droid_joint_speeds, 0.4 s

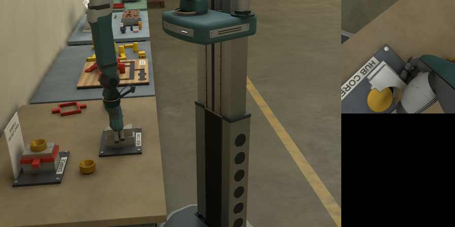R joints 2 75 107 -3 -66, 390 -37 73, -26 -54 -80, 35 72 -60, 69, tips 15 -12 123, 23 71 97, 5 74 102. Torso joints 980. Base. Camera 984 1389 831, -46 -79 -41, -85 52 -4

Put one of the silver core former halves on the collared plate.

[0.10, 0.00, 0.04, -0.04, -0.10, 0.28, 0.000, 0.000, 0.000, 0.000, 0.000, 0.000, 0.000, 0.000, 0.000, 0.000, 0.000, 0.000, 0.000]
